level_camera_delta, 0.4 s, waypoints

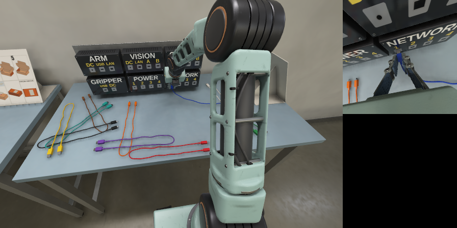R 4 472 709, -8 81 58, 99 0 14, 15. Base. Head -8 45. Camera 558, 0 71 71, 100 0 0

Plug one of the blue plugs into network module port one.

R499500508500500500485 B500500500 E500501
